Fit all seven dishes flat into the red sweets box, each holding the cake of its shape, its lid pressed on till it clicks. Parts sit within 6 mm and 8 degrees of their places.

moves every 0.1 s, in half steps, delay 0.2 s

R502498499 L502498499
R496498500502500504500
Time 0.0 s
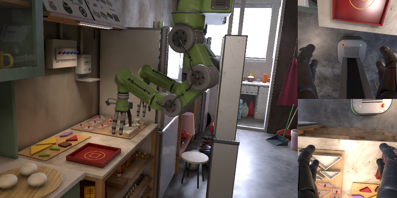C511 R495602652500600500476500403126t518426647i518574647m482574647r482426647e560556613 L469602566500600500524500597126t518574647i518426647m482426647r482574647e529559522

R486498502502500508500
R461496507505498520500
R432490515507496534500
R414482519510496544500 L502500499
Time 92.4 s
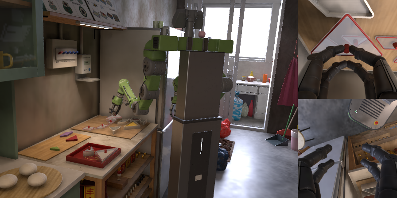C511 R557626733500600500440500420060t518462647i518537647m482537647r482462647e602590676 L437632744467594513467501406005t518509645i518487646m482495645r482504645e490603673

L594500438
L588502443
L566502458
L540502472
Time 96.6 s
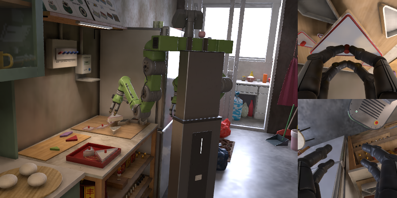C511 R557626734500600500440500420060t518462647i518537647m482537647r482462647e602590676 L434626724467594501496500400005t518509645i518488645m482495645r482504645e492605667

L425496398499474503500
L432498397499472503500
L438498392499472503500
L445496389498472501500
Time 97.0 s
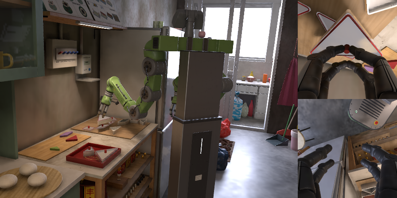C511 R557626733500600500440500420060t518462647i518537647m482537647r482462647e602590676 L416625703467594495516500401005t518509645i518488645m482495645r482504645e486605662

L452496385500472500500
L458496383500472500500
L463496380498472501500
L470496379498472501500
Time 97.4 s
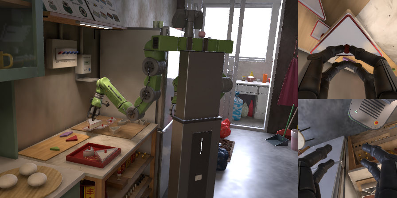C511 R557626733500600500440500420060t518462647i518537647m482537647r482462647e602590676 L404625679469594488536500407005t518509645i518488645m482495645r482504645e482605655

L478498380498474501500
L487498378498474501500
L500496378498472501500
L515496378498472501500
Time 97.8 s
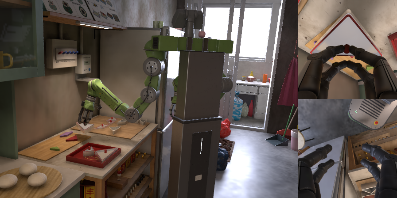C511 R557626733500600500440500420060t518462647i518537647m482537647r482462647e602590677 L397626652472594482554500416005t518509645i518488645m482495645r482504645e479605648

L532496381498472501500
L545496384498472501500
L550496386498472501500
L550496386498474501500
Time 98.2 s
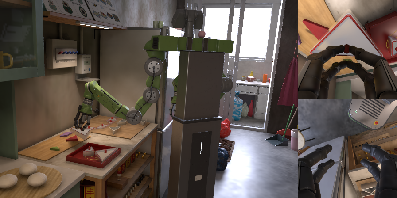C511 R557626733500600500440500420060t518462647i518537647m482537647r482462647e602590677 L401625625476594477571500429005t518509645i518488645m482495645r482504645e481606641

L550498386497474499500
L548500387499472498500
L548502387500472500500
L549502388498472501500
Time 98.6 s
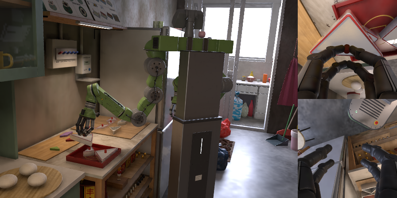C511 R557626733500600500440500420060t518462647i518537647m482537647r482462647e602590677 L410625603480594472582500443005t518509645i518488645m482495645r482504645e486607635

L547502394497474499500
L540504408497478499500
L528502438498486501500
L516498468500492500500
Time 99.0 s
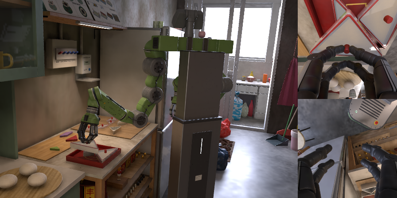C511 R557626733500600500440500420060t518462647i518537647m482537647r482462647e602590677 L421627576487594469593500462005t518509645i518488645m482495645r482504645e487607629

L506496490499496498500
L502496499
hold
hold
